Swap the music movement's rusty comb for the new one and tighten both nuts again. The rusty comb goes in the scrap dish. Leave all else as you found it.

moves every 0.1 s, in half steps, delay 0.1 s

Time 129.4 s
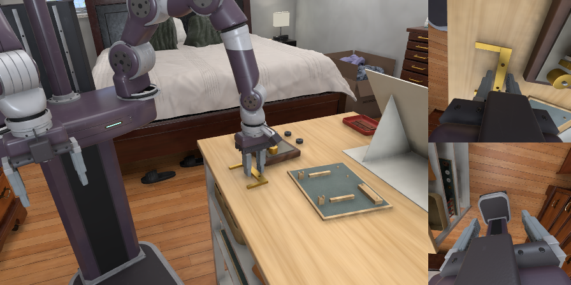C527 R415584370500600500419500442094e382471396 L518626442499600500592501540033e494504451

hold
L498498501500500500476
hold
hold
hold
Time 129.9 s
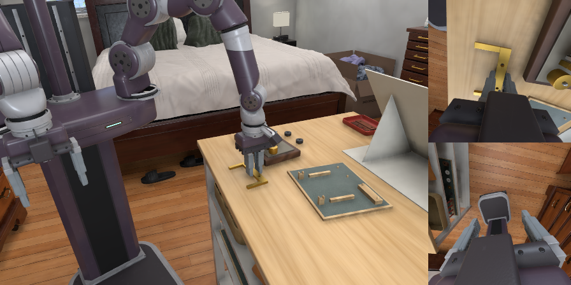C527 R415584370500600500419500442094e382471396 L518626442499600500592501540019e494504451

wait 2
L497486499
L496474501
L496470501
L498474501
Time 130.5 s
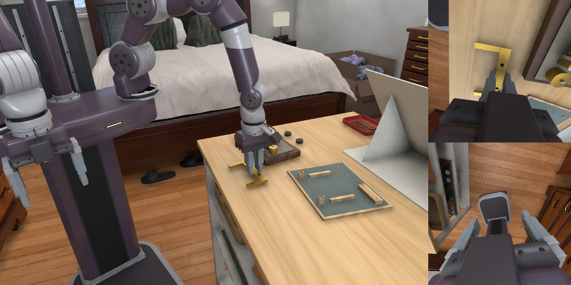C527 R415584370500600500419500442094e382471396 L518624442499600500592501540019e493502451

L498484501
hold
hold
hold
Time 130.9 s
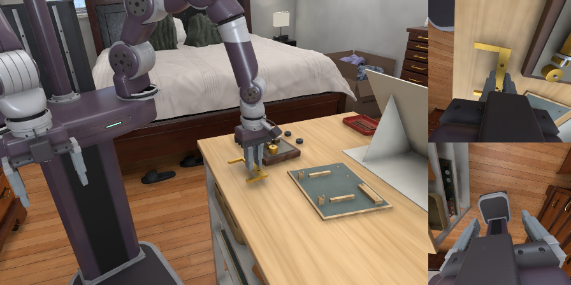C527 R415584370500600500419500442094e382471396 L518621442499600500592501540019e492499451

L498482504500504500500
L503466512500508500500
L514450532
L524442554500500500500
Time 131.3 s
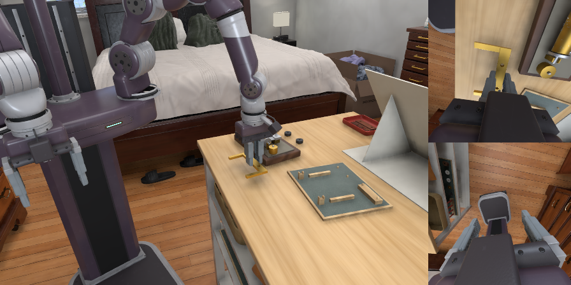C527 R415584370500600500419500442094e382471396 L519615445499600500593501536019e490495454

L535442578502496499500
L542448592502494499500
L548456600502492499500
L546466601501492502500
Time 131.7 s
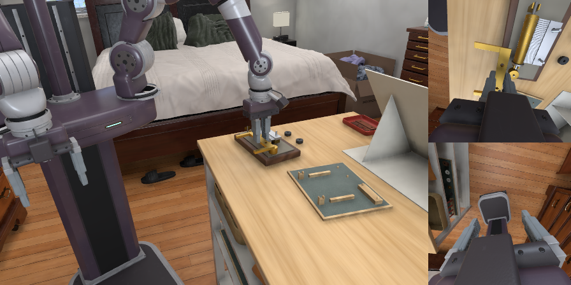C527 R415584370500600500419500442094e382471396 L528605463500600499592500540019e489490466

L543478596
L538488585502498499500
L530502567
L521510546502502499500
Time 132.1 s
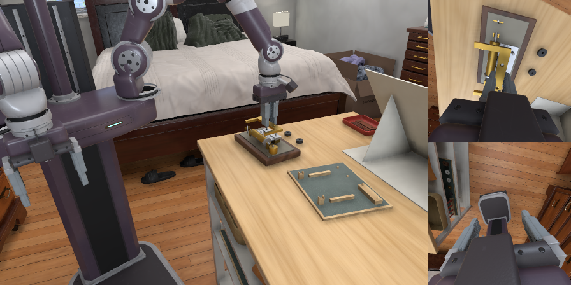C527 R415584370500600500419500442094e382471396 L536603480499600499591501542019e492492476

L509518525502504499500
L501518509
L498512501
L497504499
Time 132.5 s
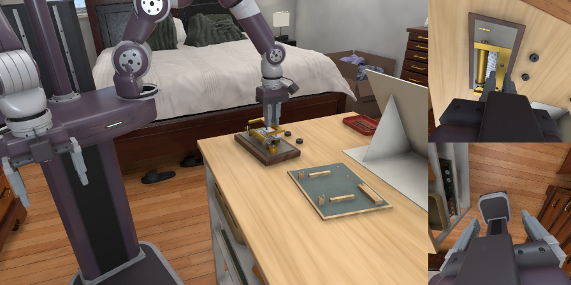C527 R415584370500600500419500442094e382471396 L538606483500600500591500540019e494495478

L497500499
hold
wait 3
L497496499500502500500
L497498499
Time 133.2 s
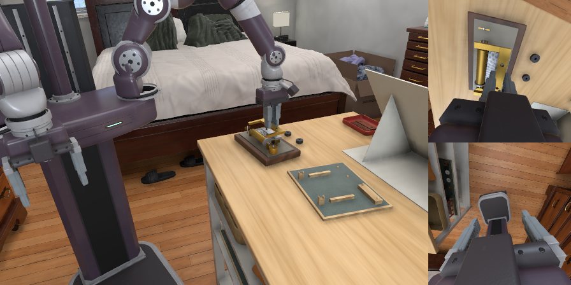C527 R415584370500600500419500442094e382471396 L538607483500600500591500540019e494495478

L497502499
L497504502
L497506502
L497506499
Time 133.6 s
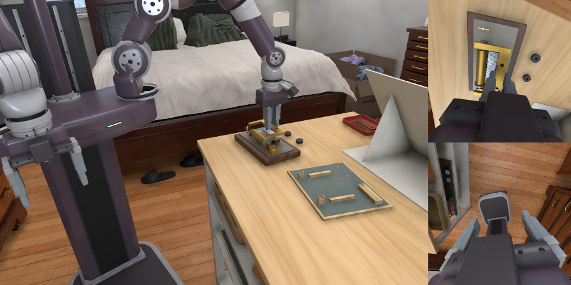C527 R415584370500600500419500442094e382471396 L538608483500600500592500540019e495496478

hold
L497498499
hold
hold
hold
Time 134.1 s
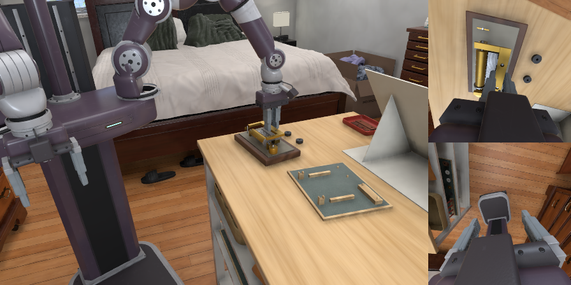C527 R415584370500600500419500442094e382471396 L538609483500600500592500540019e495497478

L498506501
L498514501
L498514501
L498508501
hold
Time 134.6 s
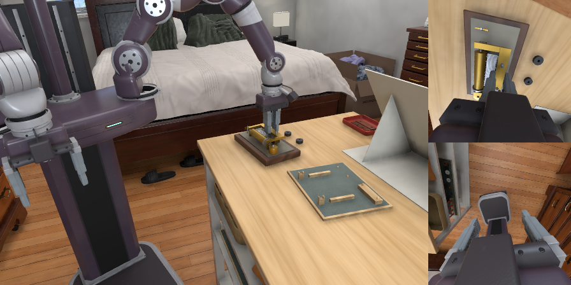C527 R415584370500600500419500442094e382471396 L538612484500600500592500540019e497499478

hold
L497502499500500500514
L497502499500500500511
hold
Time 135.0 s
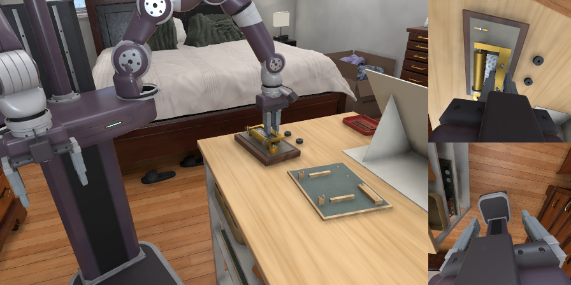C527 R415584370500600500419500442094e382471396 L538613484500600500592500540033e497499478

hold
hold
hold
L497482499
L498466501500498500507
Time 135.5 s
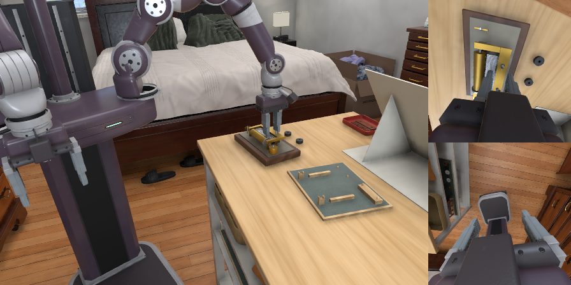C527 R415584370500600500419500442094e382471396 L538613483500600500592500540030e497499478

L504462507500492500500
L511468517500482500500
L532482534500466500500
R498498501 L552496552500454500500
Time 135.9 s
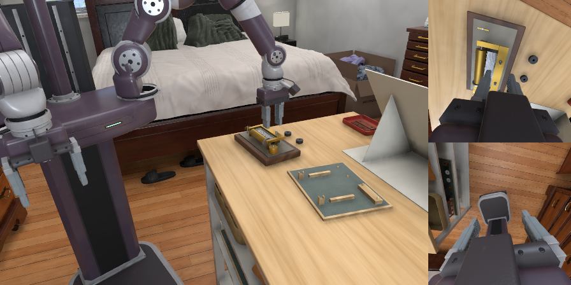C527 R415584370500600500419500442094e382471396 L539607485500600500589500545037e495496479

L564518563500448500500
L563534566500446500500
L548546554502450499500
L532548537501458497500
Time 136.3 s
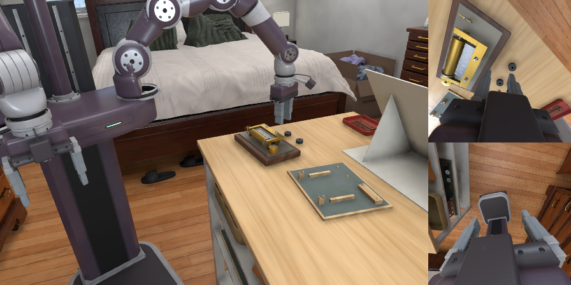C527 R415584370500600500419500442094e382471396 L553611498499600499564501577037e503509487

L513540520501472497500
L503528508501484497500
L498516501502492499500
L500506500
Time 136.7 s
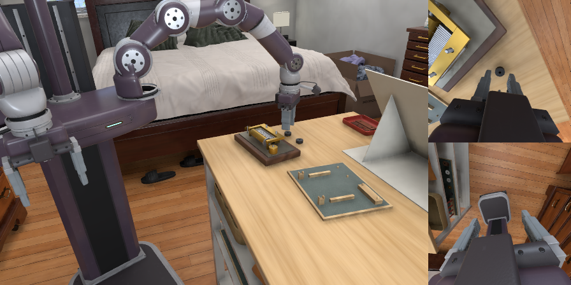C527 R415584370500600500419500442094e382471396 L556619502499600499549501587037e506515489

hold
hold
hold
L497512499
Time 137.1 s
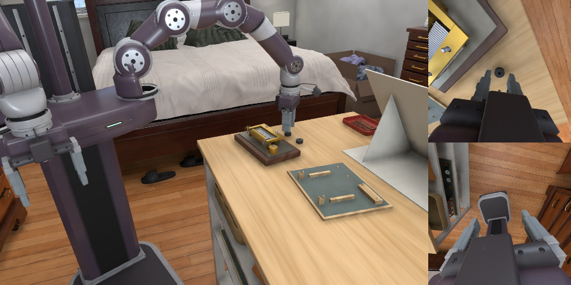C527 R415584370500600500419500442094e382471396 L556619502499600500549500587037e506516489

L496526501
L496528501
L498520501
L500512500
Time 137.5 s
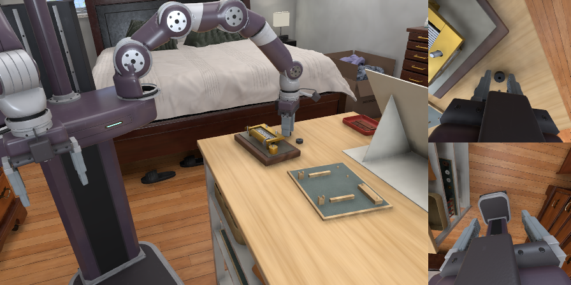C527 R415584370500600500419500442094e382471396 L556624502499600500549500587037e507519489

L497508499
L497504499
hold
hold
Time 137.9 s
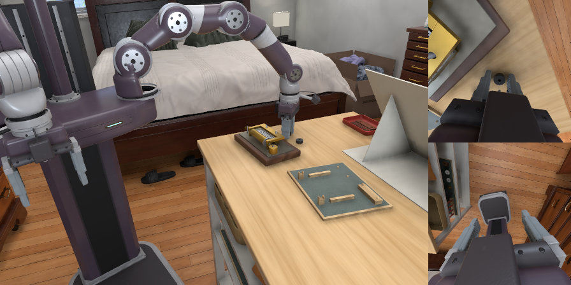C527 R415584370500600500419500442094e382471396 L556626502499600500549500587037e507521489

L497496499500500500475
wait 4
L498498501
hold
hold
L498486501
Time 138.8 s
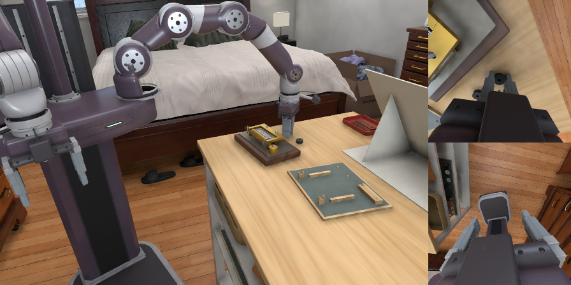C527 R415584370500600500419500442094e382471396 L556626502499600500549500587023e507521489

L500474500
L500470500
L497476499
L497486499
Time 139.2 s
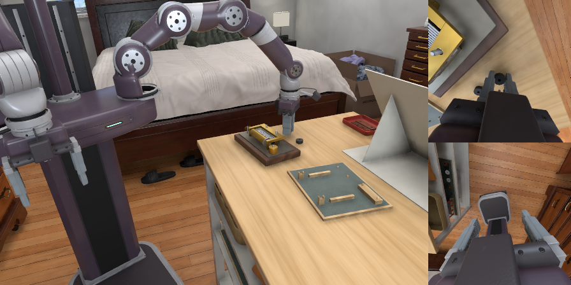C527 R415584370500600500419500442094e382471396 L556622502499600500549500587023e506518489

hold
hold
L489482495499490498500
L476462489499478498500
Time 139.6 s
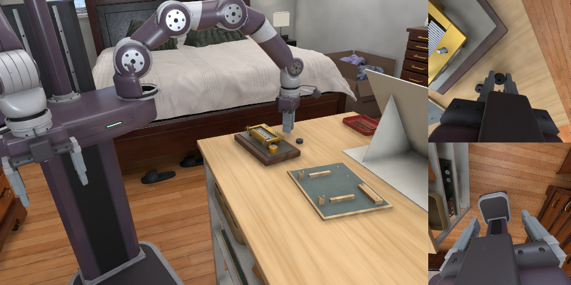C527 R415584370500600500419500442094e382471396 L556621502499600500549500587023e506517489

L455442480500470500500
L438432469501466502500
L427434462501464502500
L427444462499464503500
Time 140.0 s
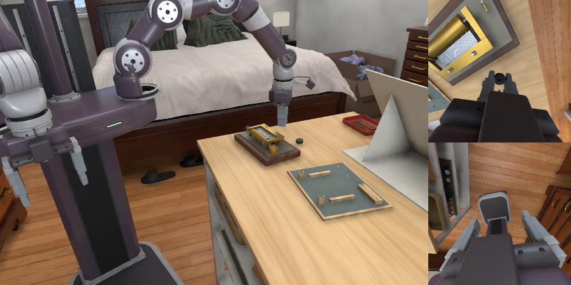C527 R415584370500600500419500442094e382471396 L546609497501600500528499596023e497500485

L438466469498466501500
L454486475498470501500
L474506486499480503500
L488516493499488503500
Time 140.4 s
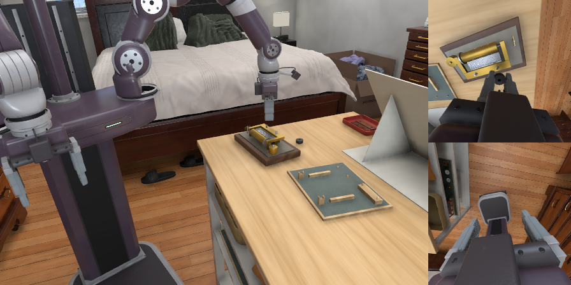C527 R415584370500600500419500442094e382471396 L536604491501600500507500600023e492493482

L494516499
L497508499
hold
L497498499
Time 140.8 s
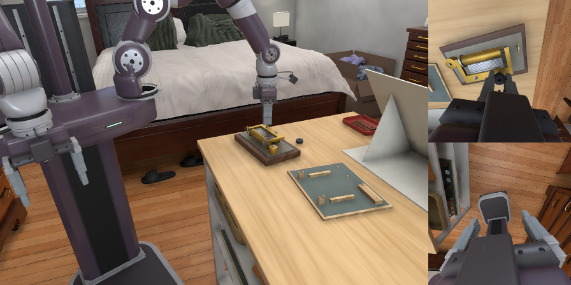C527 R415584370500600500419500442094e382471396 L535607491499600500502500600023e493495482

L497498499
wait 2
L497500499
L496502501
L496506501
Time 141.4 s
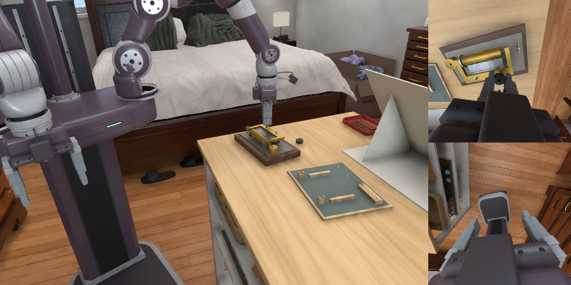C527 R415584370500600500419500442094e382471396 L535607491499600500502500600023e493495482

L497508499
L497510499
L497512499
hold
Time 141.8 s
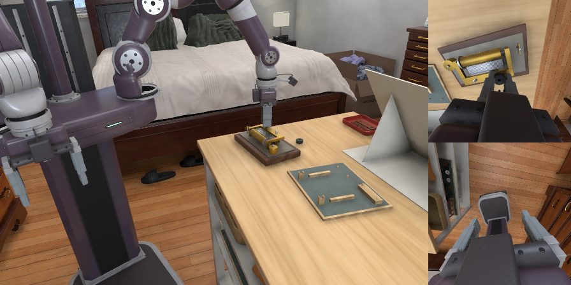C527 R415584370500600500419500442094e382471396 L534609491500600500502500600023e494496482

L496502501
hold
hold
L496502501500546500500
L496502501500592500500
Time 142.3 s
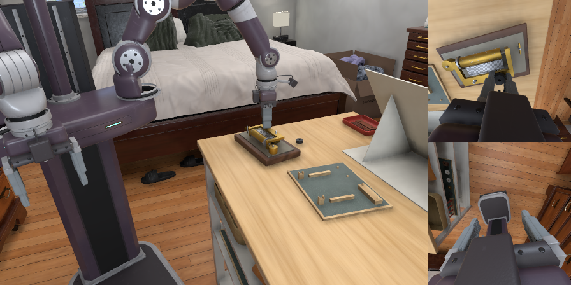C527 R415584370500600500419500442094e382471396 L535610491500600500502500600023e494496482

L496502501500616500500
L497502499500616500500
L497502499500616500500
L497504499500618500500
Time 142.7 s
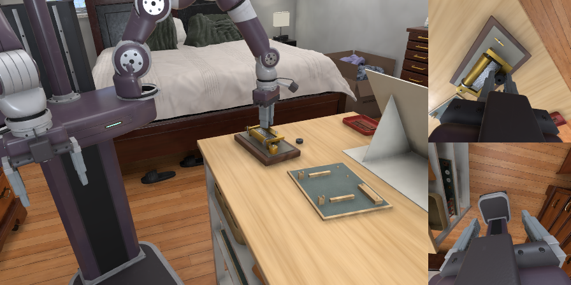C527 R415584370500600500419500442094e382471396 L535610491500600500568500573023e494496482

L497504499500618500500
L497502499500616500500
L497504499500616500500
L497504499500618500500
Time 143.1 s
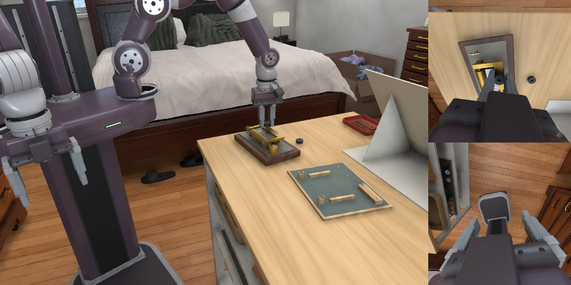C527 R415584370500600500419500442094e382471396 L535610491500600500600500499023e494496482

L497504499500618500500
L497504499500616500500
L497504499500616500500
L497504499500618500500
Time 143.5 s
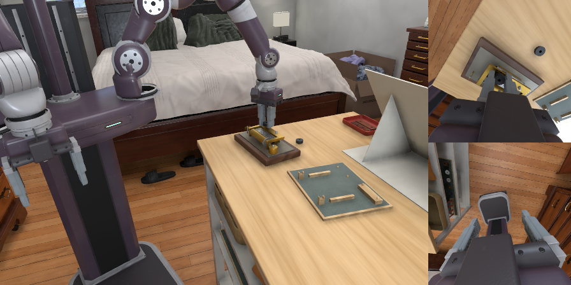C527 R415584370500600500419500442094e382471396 L535610491500600500567500425023e494496482

L497504499500618500500
L497504499500616500500
L497504499500616500500
L496504501500618500500
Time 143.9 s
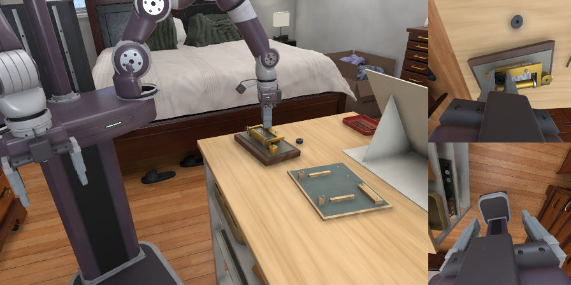C527 R415584370500600500419500442094e382471396 L535610491500600500489500401023e494496482

L496504501500618500500
L496504501500616500500
L496504501500616500500
L496502501501618502500
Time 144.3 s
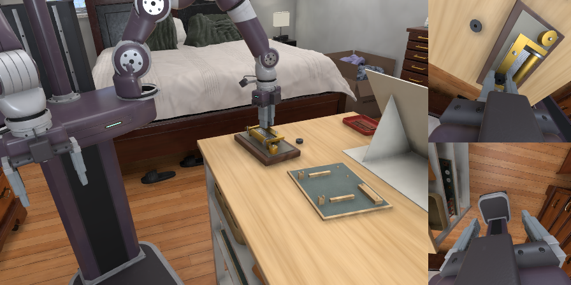C527 R415584370500600500419500442094e382471396 L535610490501600500419500441023e494496482

L496502501501618502500
L496500501500616500500
L496500501500616500500
L496500501500618500500
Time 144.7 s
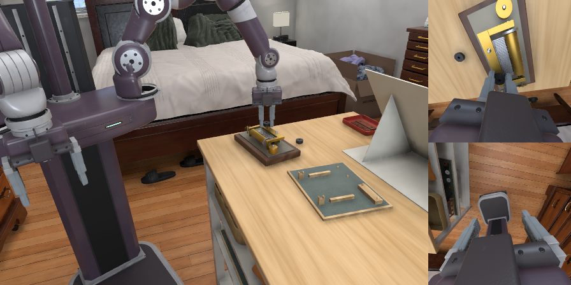C527 R415584370500600500419500442094e382471396 L535610491500600500402500520023e494496482

L496500501500618500500
L496498501500608500514
L496498501500570500509
L497498499500528500500
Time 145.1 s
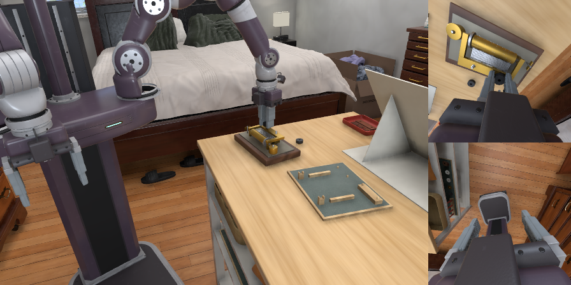C527 R415584370500600500419500442094e382471396 L534610491500600500448500585032e494496482

hold
hold
hold
L498498501500454500500
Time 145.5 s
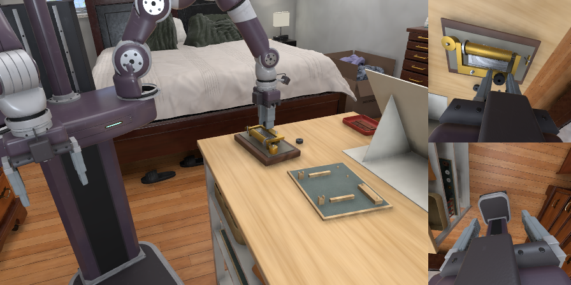C527 R415584370500600500419500442094e382471396 L534610490500600500458500591032e494496482

L498498501500408500500
L497498499500386500500
L497498499500384500500
L497498499500384500500
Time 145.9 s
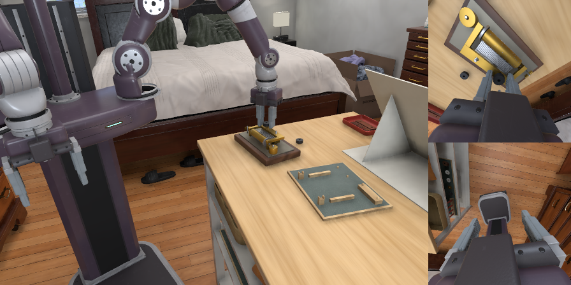C527 R415584370500600500419500442094e382471396 L534610490500600500413500549032e494496482

L497498499500384500500
L497498499500386500500
L498498501500384500500
L498498501500384500500
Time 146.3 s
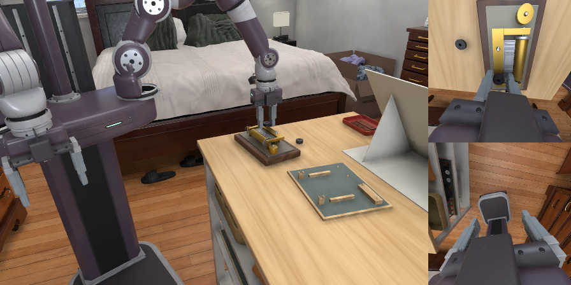C527 R415584370500600500419500442094e382471396 L534610490500600500409500459032e494496482

L497498499500384500500
L497498499500386500500
L497496499500386500500
L499496498500384500500
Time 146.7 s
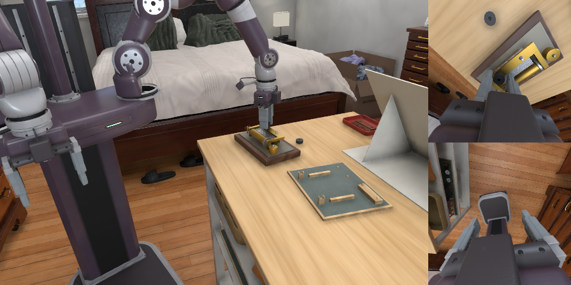C527 R415584370500600500419500442094e382471396 L534610490501600500459500409032e494496482

L499498498498384501500
L497498499498384501500
L498498501500384500500
L498498501500384500500
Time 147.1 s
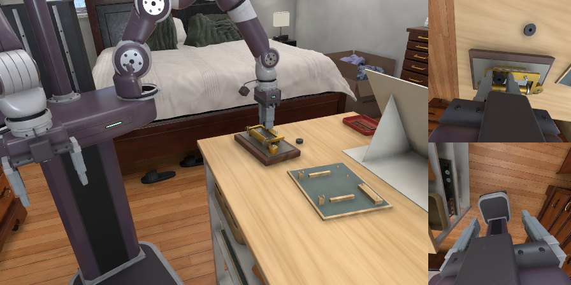C527 R415584370500600500419500442094e382471396 L534610490500600500541500409032e494496482

L498498501500386500500
L497498499500386500500
L499498498502384499500
L499498498502384499500
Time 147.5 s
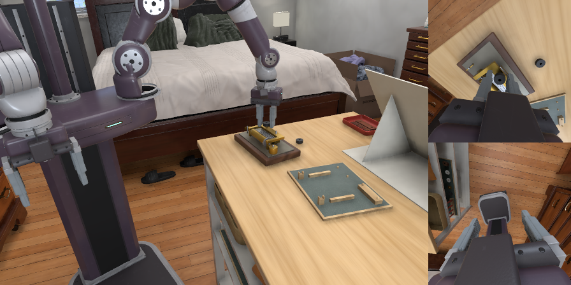C527 R415584370500600500419500442094e382471396 L534610490499600500595501468032e494496482

L498496501500384500500
L498496501499386498500
L498496501499384498500
L497498499500384500500
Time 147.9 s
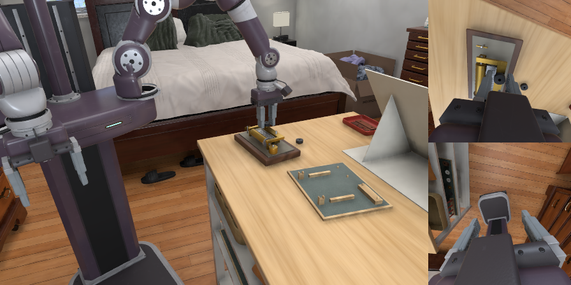C527 R415584370500600500419500442094e382471396 L535610490500600500587500549032e494496482

L497498499500384500500
L497498499500386500500
L497498499500392500500
L497498499500430500500
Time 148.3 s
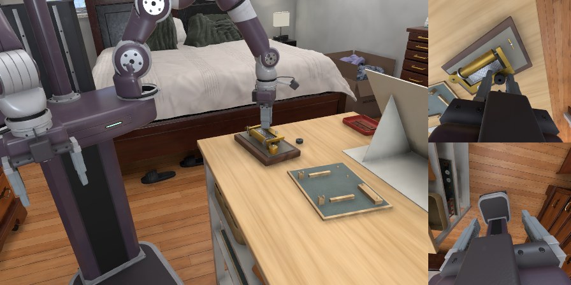C527 R415584370500600500419500442094e382471396 L534610490500600499523501597032e494496482

hold
L498498501502496499500
L498498501502500499480
hold
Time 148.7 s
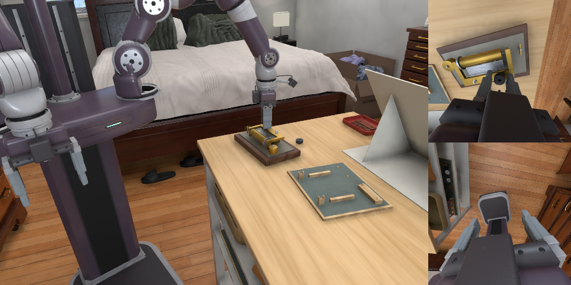C527 R415584370500600500419500442094e382471396 L534610490500600500501500600032e494496482

hold
hold
L497498499500508500500
L497498499500546500500
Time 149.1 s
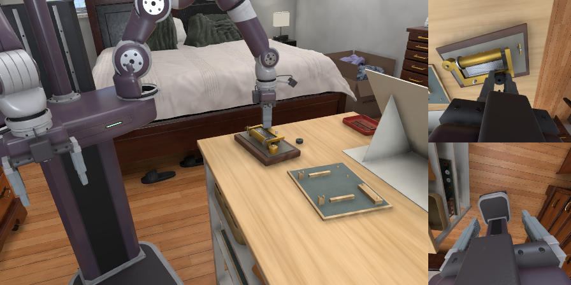C527 R415584370500600500419500442094e382471396 L534610491500600500502500600024e494496482

L497498499500588500500
L497498499500612500500
L497498499500616500500
L497498499500616500500
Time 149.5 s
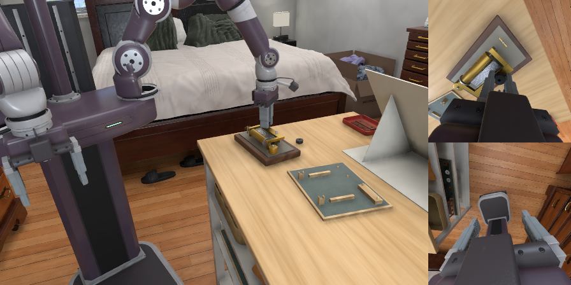C527 R415584370500600500419500442094e382471396 L534610491500600500560500580024e494496482

L497498499500616500500
L497498499500616500500
L496498498500614500500
L496498498500616500500
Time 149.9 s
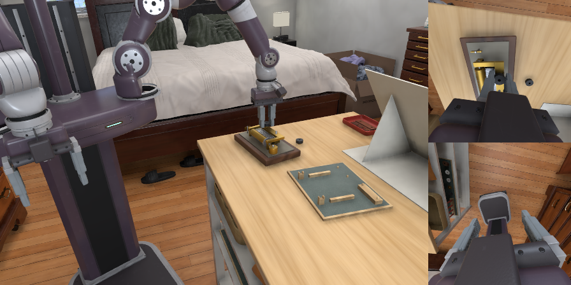C527 R415584370500600500419500442094e382471396 L535610491500600500600500509024e494496482

L496498498500616500500
L496498498500616500500
L496498498500616500500
L496498498500616500500
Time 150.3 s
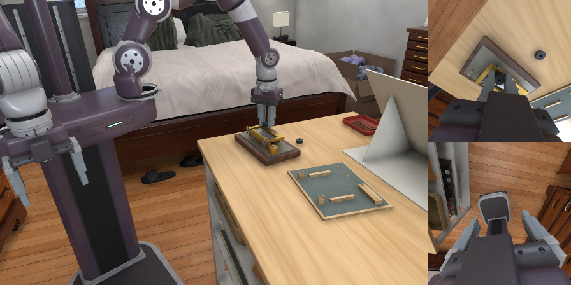C527 R415584370500600500419500442094e382471396 L535610491500600500573500432024e494496482

L496498498500614500500
L496498498500614500500
L496498498500616500500
L494498499500616500500
